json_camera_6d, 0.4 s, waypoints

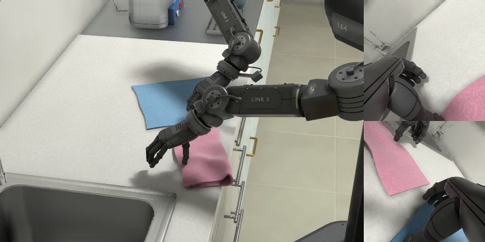R 69 -16 1618, -11 87 48, -86 16 -49, 66, tips 13 0 105, 18 79 105, 4 79 105, -10 79 102, -23 79 90. L -32 92 1444, -13 84 53, 99 6 16, 66, tips 12 0 105, 18 -79 105, 3 -79 105, -10 -79 102, -24 -80 90. Camera 886, -2 -84 -54
{"right": {"position": [0.069, -0.016, 1.618], "rotation": [0.505, 0.464, -0.728, -0.856, 0.160, -0.492], "gripper": 0.066, "thumb": [0.013, 0.000, 0.105], "index": [0.018, 0.079, 0.105], "middle": [0.004, 0.079, 0.105], "ring": [-0.010, 0.079, 0.102], "little": [-0.023, 0.079, 0.090]}, "left": {"position": [-0.032, 0.092, 1.444], "rotation": [-0.104, -0.542, 0.834, 0.986, 0.056, 0.160], "gripper": 0.066, "thumb": [0.012, 0.000, 0.105], "index": [0.018, -0.079, 0.105], "middle": [0.003, -0.079, 0.105], "ring": [-0.010, -0.079, 0.102], "little": [-0.024, -0.080, 0.090]}}

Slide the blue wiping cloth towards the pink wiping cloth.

{"right": {"position": [0.069, -0.014, 1.620], "rotation": [0.505, 0.464, -0.728, -0.855, 0.153, -0.496], "gripper": 0.068, "thumb": [0.013, -0.001, 0.104], "index": [0.018, 0.079, 0.105], "middle": [0.004, 0.079, 0.105], "ring": [-0.010, 0.079, 0.102], "little": [-0.023, 0.080, 0.090]}, "left": {"position": [-0.033, 0.095, 1.447], "rotation": [-0.105, -0.537, 0.837, 0.985, 0.057, 0.161], "gripper": 0.066, "thumb": [0.012, 0.000, 0.105], "index": [0.018, -0.079, 0.105], "middle": [0.003, -0.079, 0.105], "ring": [-0.010, -0.079, 0.102], "little": [-0.024, -0.080, 0.090]}}
